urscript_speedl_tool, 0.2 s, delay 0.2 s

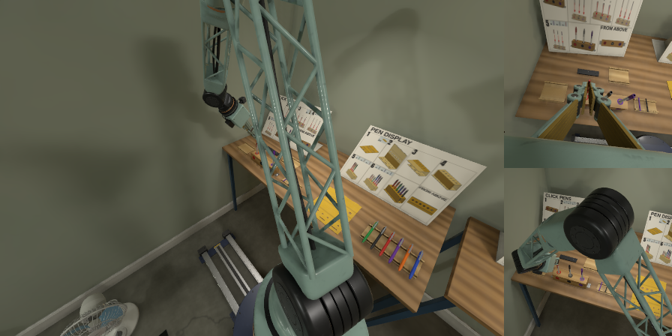R 15 491 824, 48 79 38, 63 0 -78, 4. Camera 684, 0 67 74, 100 0 0

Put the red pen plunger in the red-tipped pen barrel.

speedl(in_tool([-0.003, 0.000, 0.005, 0.00, 0.00, 0.00]), a=5)
rq_move(255)
